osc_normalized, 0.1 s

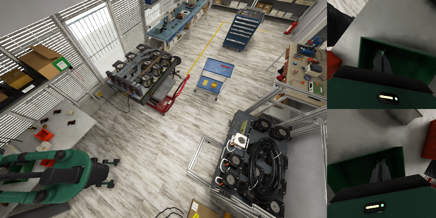R 580 -76 915, -28 -5 -96, -94 -18 28, 8. L 553 69 915, -28 -5 -96, 94 17 -28, 3. Base. Camera -1207 -119 2426, 4 -48 -88, -100 -5 -2

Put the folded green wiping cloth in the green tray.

[0.031, 0.006, -0.034, 0.009, -0.045, -0.005, 0.86, 0.029, 0.005, -0.032, 0.007, -0.045, 0.000, 0.97, 0.000, 0.000, 0.000]
